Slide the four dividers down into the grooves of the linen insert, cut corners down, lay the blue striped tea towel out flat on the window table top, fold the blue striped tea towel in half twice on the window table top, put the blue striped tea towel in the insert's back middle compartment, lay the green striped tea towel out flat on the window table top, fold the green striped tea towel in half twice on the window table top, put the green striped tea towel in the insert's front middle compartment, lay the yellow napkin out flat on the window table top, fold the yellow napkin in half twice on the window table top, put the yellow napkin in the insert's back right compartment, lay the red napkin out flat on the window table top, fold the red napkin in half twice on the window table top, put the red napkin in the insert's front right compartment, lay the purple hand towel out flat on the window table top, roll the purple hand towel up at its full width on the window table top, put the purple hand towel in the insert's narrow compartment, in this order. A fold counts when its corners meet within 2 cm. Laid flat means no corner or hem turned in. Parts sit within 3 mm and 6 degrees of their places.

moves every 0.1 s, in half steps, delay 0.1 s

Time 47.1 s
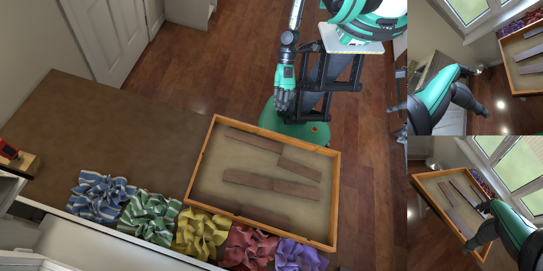C561 R598692403500600499504500400096t515488623i521606624m504606625r487607622l472604602e602578478 L695680367500600500496500600096t515512623i521394624m504394625r487393622l472396602e776646415

hold
B502497498
B507490491
B513480483
B520470474
B525460467
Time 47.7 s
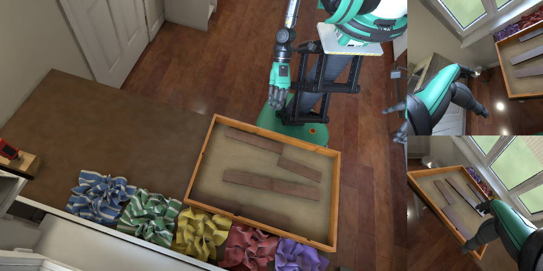C561 R591692403499600499501499400096t515488623i521606624m504606625r487607622l472604602e598578478 L687680364500600499500501600096t515512623i521394624m504394625r487393622l472396602e770646411

B530453460
B533447456
R498500501 B535444453
B536442452
B536443452
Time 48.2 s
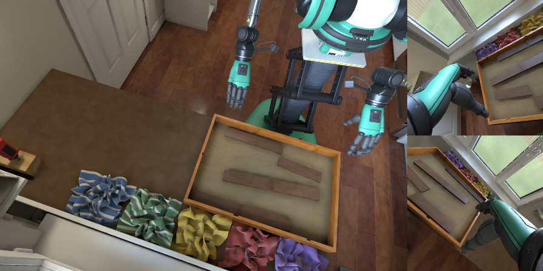C561 R552692404500600500485500401096t515488623i521606624m504606625r487607622l472604602e573578477 L640680350500600500515500599096t515512623i521394624m504394625r487393622l472396602e733646386

L499498502 B534445454
B531450458
B527457464
B522466471
B516475479
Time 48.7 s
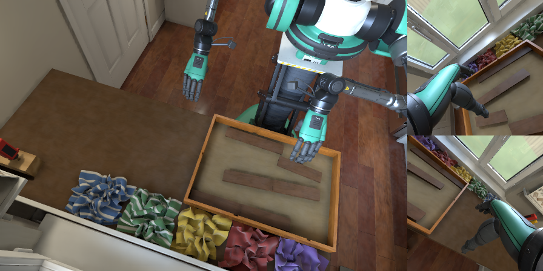C561 R514693411500600500471500404096t515488623i521606624m504606625r487607622l472604602e545578480 L594680345501600500529500596096t515512623i521394624m504394625r487393622l472396602e690646366

B510486488
hold
hold
hold
hold
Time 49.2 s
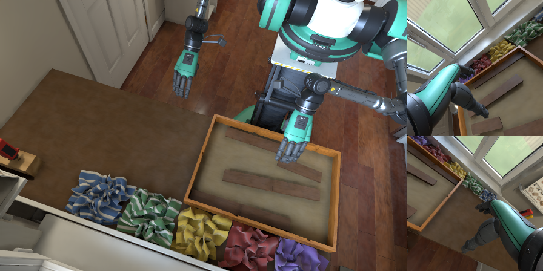C561 R508692413499600500468499405096t515488623i521606624m504606625r487607622l472604602e538578482 L586680345500600500532500595096t515512623i521394624m504394625r487393622l472396602e678646361

hold
hold
hold
hold
R508500488t500502501i500498501m500498500r500498500l500499501 L510506501t500498501i500502501m500502500r500502500l500501501
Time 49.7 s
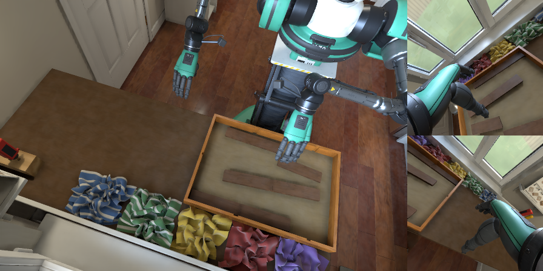C561 R507693413500600500468500405096t515488623i521606624m504606625r487607622l472604602e538578482 L585680345500600500532500595096t515512623i521394624m504394625r487393622l472396602e678646361

R513506475t500507501i500493501m500492500r500492500l500495503 L516514502t500493501i500507501m500508500r500508500l500505503
R521512456t500511501i500489501m500488500r500488500l500492504e442570556 L526524503500502500500t500489501i500511501m500512500r500512500l500508504
R526516445t500513500i500487500m500488500r500488500l501492504e436580536 L532528503t500488500i500512500m500512500r500512500l501508504
R532518430t500512500i500489500m500488500r500488500l501492504e433584510 L541534501500502500500t500495501i500502500m500501500r500505500
R537518421500498500500t500512500i500489500m500488500r500488500l500492503e432590489 L548538501500502500500t500483501i500508501m500504500r500504500l500504502
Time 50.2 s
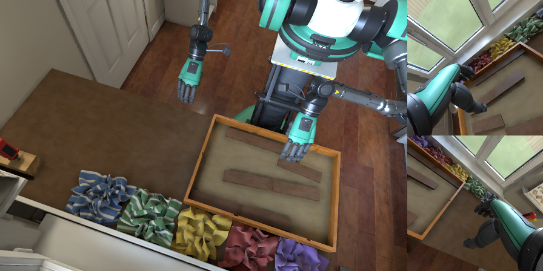C561 R512695403500600500468500405075t515502624i521591625m504593625r488593622l472596607e528590490 L591685345500600499533501594076t515499624i521408625m504407625r488407622l472404607e684648361

R540520418t500514500i500488500m500488500r500488500l500490502e435596473 L549540502500504500500t500497500i500501500m500501500l500501501
R539522422t500512500i500489500m500488500r500488500l500488501e441600467 L545540502t500488499i500507500m500505500l500502501
R533518435498500501500t500504500i500499500m500499500r500495500l500492500e455588467 L537534502t500506499i500498499m500502500
R527514447t501514498i500494499m500497499r500496500l500494500e467578470 L530528502501502498500i500499500
R523512457t500501500i500497500m500497500l500499500e478562469 L526522503
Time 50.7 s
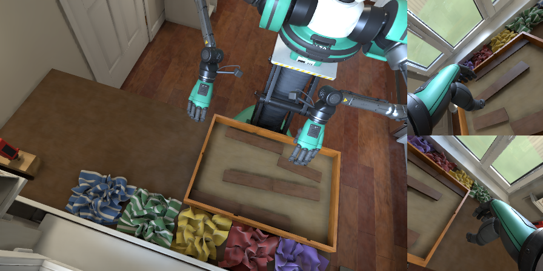C561 R522700384500600500469500405046t515517624i521578626m504579625r488577622l472580609e513614484 L602695346500600499535501594066t515492625i521411626m504410625r488409622l473408608e696653363

R521512454t500505500i500495500m500496500l500498500e488514447 L529524502500502500500
R526516445t501513497i500490498m500493499 L534530504
R534514433t500497500i500501500m500499500 L537532500500502500500
R537520427500498500500i500504501 L541538503
R539520422 L543538502502502501500
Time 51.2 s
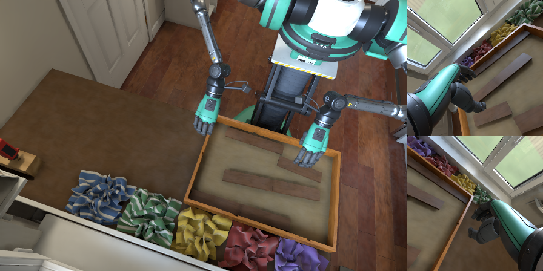C561 R528704370499600500469500405031t516526623i521571625m504573625r488575622l472577609e510615467 L610703346500600499537501593071t515496624i521410626m504410625r488409622l473408608e705654366

R539522422498498499500i500501500 L541540503
R538524424 L538540505500502500500
R536526423 L536542504
R537530421498498499500e532522416 L534542504500502500500
R537536421e533532422 L532548505500502500500
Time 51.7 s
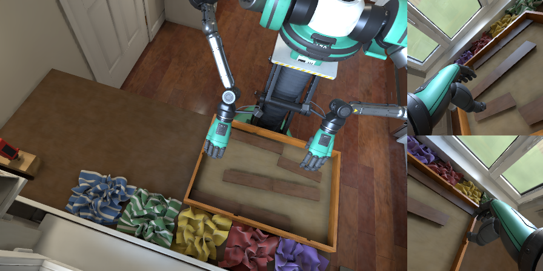C561 R538711350499600500470500405040t515519624i521574625m504574625r488575622l472577609e517613440 L621713347500600500538500592071t515496624i521410626m504410625r488409622l473408608e715657370

R536542425 L532552505500502500500
R532540432 L527554506
R520528458 L524552505e515508513
R509510484 L513534504
R499498498
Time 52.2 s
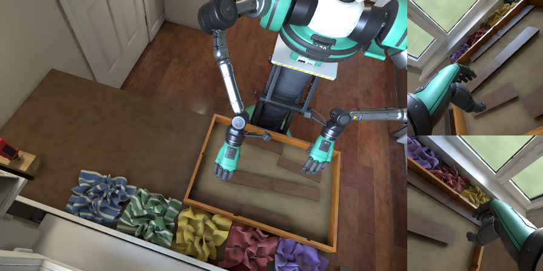C561 R546721335500600500471500404040t515519624i521574625m504574625r488575622l472577609e526621422 L628726348500600500539500592071t515496624i521410626m504410625r488409622l473408608e722661375

hold
hold
hold
hold
hold
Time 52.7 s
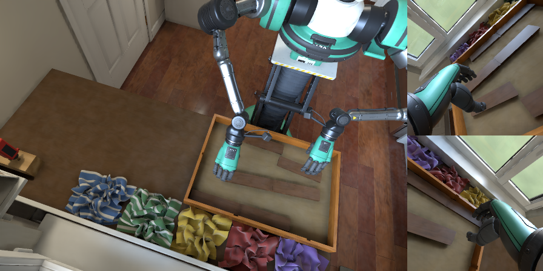C561 R545720334500600500471500404040t515519624i521574625m504574625r488575622l472577609e527621422 L628727348500600500539500592071t515496624i521410626m504410625r488409622l473408608e722661375

L500498500
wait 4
R493496502498502499500
R481490507499506498500e495490509
R468482512498512493500e488484520
R458474517498518491500e483480531
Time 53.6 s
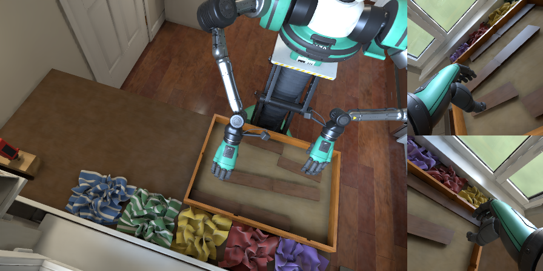C561 R543719335501600499468499405040t515519624i521574625m504574625r488575622l472577609e526620423 L628727348500600500539500592071t515496624i521410626m504410625r488409622l473408608e722661375

R448466523497522489500e476480541
R442466529496526484500e471484550
R434454533493530479500e470476562
R436460544493534475500e468484570 L499502502
R439454547490538470500e466486582
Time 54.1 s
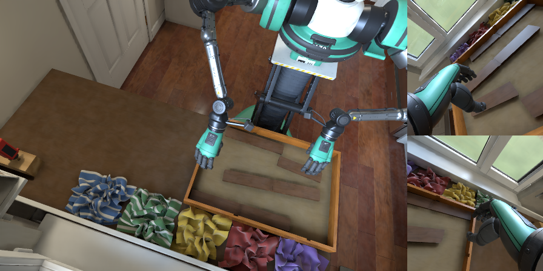C561 R527709343516598491445502417040t515519624i521574625m504574625r488575622l472577609e518615439 L628727348500600500539500592071t515496624i521410626m504410625r488409622l473408608e722661375

R447452549488540463500e469494589
R458454553487542459500e471504596
R473458553485542452500e474516601
R488456549482540445500e477526602
R504460543480538440500e482542601
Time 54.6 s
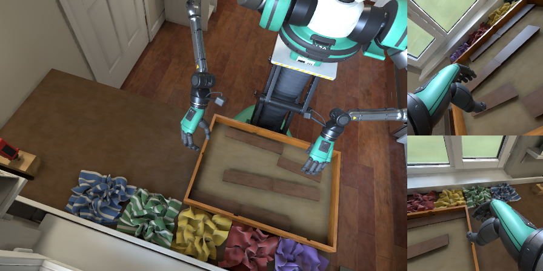C561 R519696355545583467422519441040t515519624i521574625m504574625r488575622l472577609e510617464 L628727348500600500539500592071t515496624i521410626m504410625r488409622l473408608e722661375

R504462537477534442500e489558597
R482480534482530455500e494576588
R463502529485524471500
R460518524487518480500e506600558
R464544519492510491500e514608539
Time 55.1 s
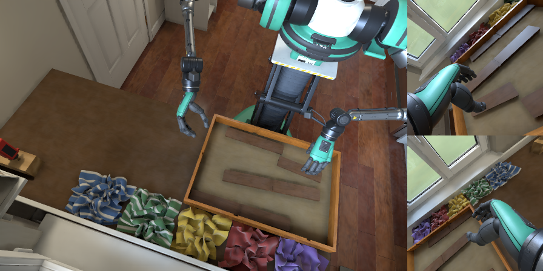C561 R515691362559558443419539456040t515519624i521574625m504574625r488575622l472577609e509632482 L628727348500600500539501592071t515496624i521410626m504410625r488409622l473408608e722660375

R456568510501500511500e518620518
R462584495507490525500e522618490
R481602486515484529500e526614468
R509600469516478532500e529604448
R536592452516470532500e532594430
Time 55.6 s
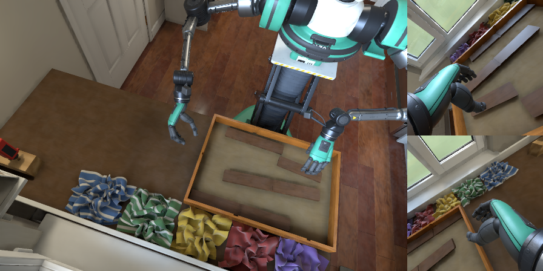C561 R507711362554567449418531452040t515519624i521574625m504574625r488575622l472577609e514661484 L628727348500600500539500592071t515496624i521410626m504410625r488409622l473408608e722661375

R557578437516466532500e534580416
R575564428517462534500e537564407
R584544422515460535500e539548401
R589526419513458535500e539534399
R589510421512458537500e539522399
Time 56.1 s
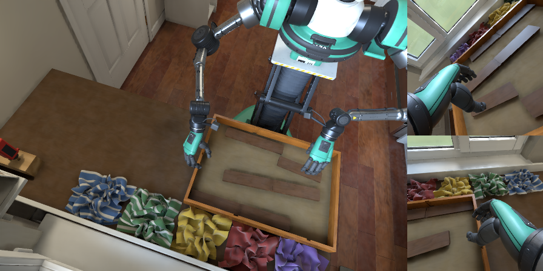C561 R525729345545586477431517430040t515519624i521574625m504574625r488575622l472577609e523680462 L628727348500600500539500592071t515496624i521410626m504410625r488409622l473408608e722661375

R588496425510460538500e540510403
R582486430508462538500
R574478438507466535500
R565472446505470533500
R554470455502474530500
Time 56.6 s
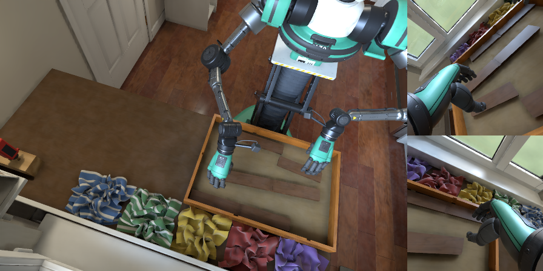C561 R545728328519598496455505411040t515519624i521574625m504574625r488575622l472577609e533682438 L628727348500600500539500592071t515496624i521410626m504410625r488409622l473408608e722661375

R544472463501478525500
R535476472500482521500
R524480480502488515500
R515488490502494509500
R505494495
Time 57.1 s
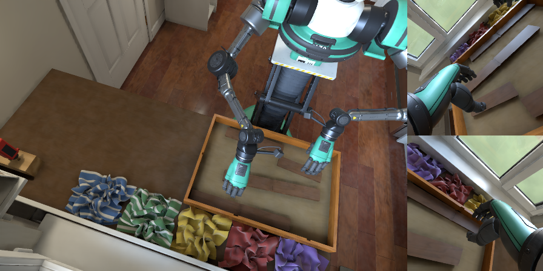C561 R554722320500600500470500405040t515519624i521574625m504574625r488575622l472577609e539679427 L628727348500600500539500592071t515496624i521410626m504410625r488409622l473408608e722661375

hold
hold
L504516501
L509534505500502500500
L514556508
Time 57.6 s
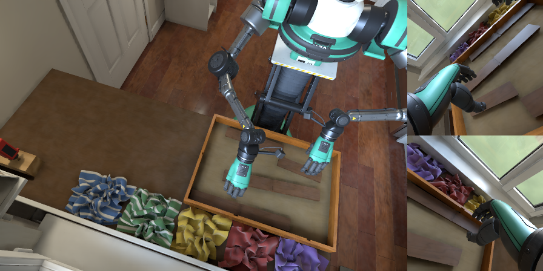C561 R554721320500600500471500404040t515519624i521574625m504574625r488575622l472577609e539678426 L628729349500600500540500592071t515496624i521410626m504410625r488409622l472408608e722661375

L516570509
L516576509
L512574508e495522509
L509560505
L504542501
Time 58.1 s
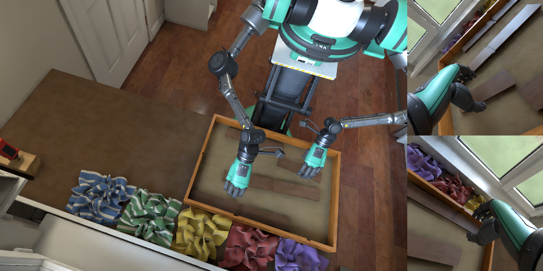C561 R554721320500600500470500404040t515519624i521574625m504574625r488575622l472577609e539678426 L632747350500600500540500592071t515496624i521410626m504410625r488409622l472408608e722667378

L500522500
hold
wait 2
L502500501
L502502501
L500506500
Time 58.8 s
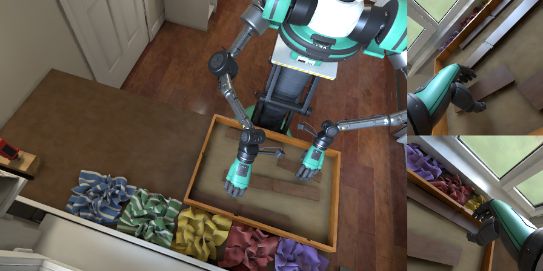C561 R554721320500600500470500404040t515519624i521574625m504574625r488575622l472577609e539678426 L632751350500600500540500592071t515496624i521410626m504410625r488409622l472408608e721669379

L500506500
L500506500
L500506500
L500506500
L500506500
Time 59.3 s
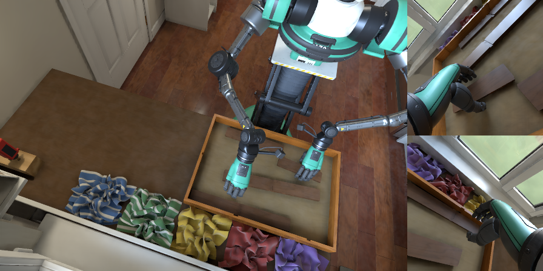C561 R554721320500600500470500404040t515519624i521574625m504574625r488575622l472577609e539678426 L632753350500600500540500592071t515496624i521410626m504410625r488409622l472408608e721670379

L501506498
L502506499
L500500500
hold
Lm500499500
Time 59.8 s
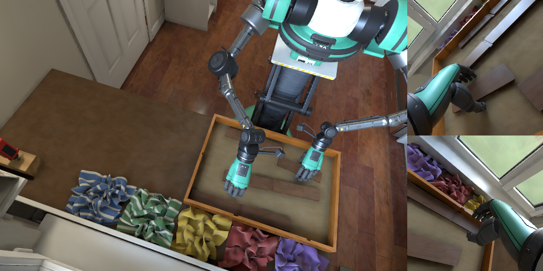C561 R554721320500600500470500404040t515519624i521574625m504574625r488575622l472577609e539678426 L632753350500600499540501592071t515496624i521410626m504410625r488409622l472408608e721670379

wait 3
Lt500499500i500499500m500500501l500501500
Lt500494500i500504499m500506500r500506500l500506501
Lt500488500i500510499m500512500r500512500l500511501
L502500501t500488500i500511500m500512500r500512500l500513500
Lt500489500i500512500m500512500r500512500l500510500
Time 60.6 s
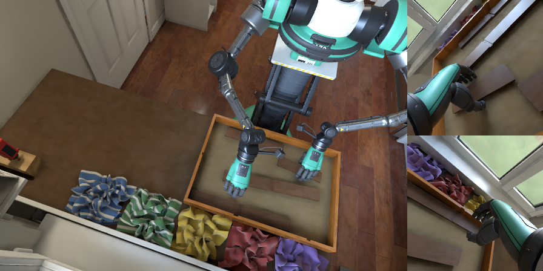C561 R554721320500600500470500404040t515519624i521574625m504574625r488575622l472577609e539678426 L632753350500600499540501592060t515490624i521415625m504416625r488416622l473415609e720670379

Lt500495500i500503500m500501500r500504500l500502500
Lt501482497i500508499m500503499r500502500l499500500
Lt502470492i500513497m500505498r500504499
Lt502469492i499515497m500507498
Lt502468491i499519496m500512497l501502500
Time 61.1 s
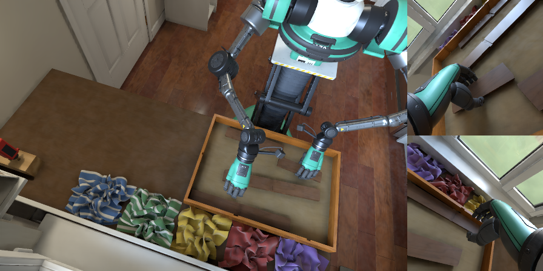C561 R554721320500600500470500404040t515519624i521574625m504574625r488575622l472577609e539678426 L632753350500600500540500592045t516482624i521423625m504422625r487423622l472423609e721670379

Ll501504500
Lt501469491
Lt501470492m501510498
Lt501471492i500518497
Lt500473493i500517497
Lt500474493i500516497m500509498
Lt499478495i500513498m500508498r501503500
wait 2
Li500514498
Lt499476494r500504499
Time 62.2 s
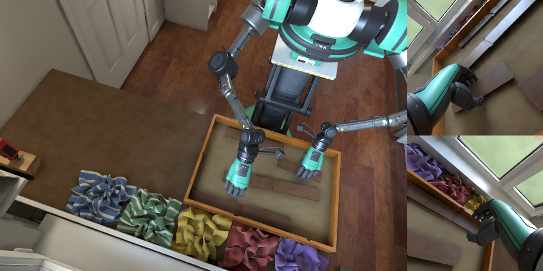C561 R554721320500600500470500404040t515519624i521574625m504574625r488575622l472577609e539678426 L632753350500600500540500592044t516482624i521423625m504423625r488424622l473427609e721670379

Lt500475494i500515497
L501502502
Lt500474494
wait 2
L499498502
L499494502
L498488499
L499486498
L498488499
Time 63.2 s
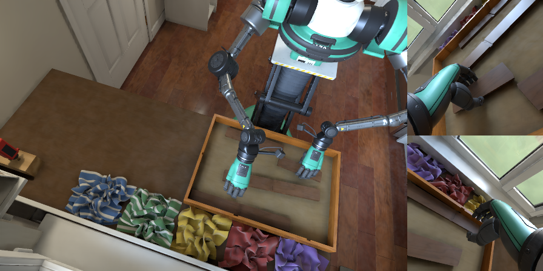C561 R554721320500600500470500404040t515519624i521574625m504574625r488575622l472577609e539678426 L632752350500600500540500592044t515482624i521423625m504423625r488425621l473427609e721670379

L500490500
hold
hold
hold
L489498501
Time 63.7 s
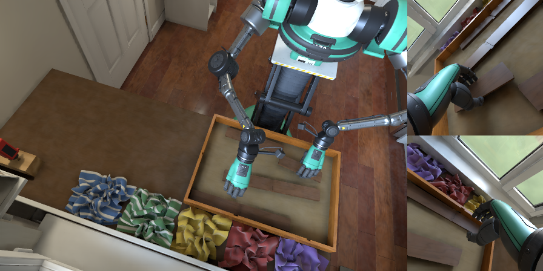C561 R554721320500600500470500404040t515519624i521574625m504574625r488575622l472577609e539678426 L632751350500600500540500592044t515482624i522423625m504423625r488426621l473427609e721669379

L476498504500498500500
L462498504500494500500
L453500505500494500500
L448498506500494500500
L450498507500494500500e449516488
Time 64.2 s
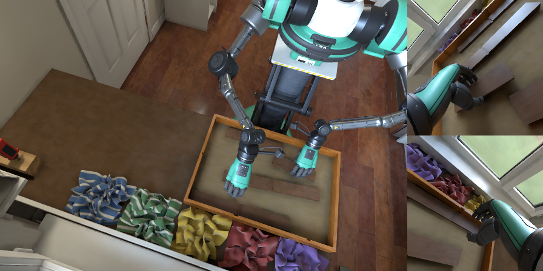C561 R554721320500600500470500404040t515519624i521574625m504574625r488575622l472577609e539678426 L624751351500600500537500593044t515482624i522423625m504423625r488426621l473427609e715672377

L451500505500492500500
L455504506500494500500
L470510504500496500500
L487516502
hold
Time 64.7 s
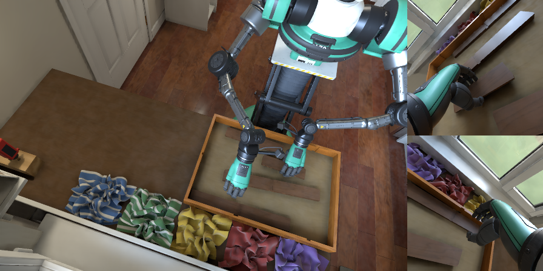C561 R554721320500600500470500404040t515519624i521574625m504574625r488575622l472577609e539678426 L613752352500600500532500595044t515482624i522423625m504423625r488426621l473427609e703677376

L499506502500500500500
hold
Lt502475494i499514498m500509498r500501500
L500500500500500500500
hold
hold
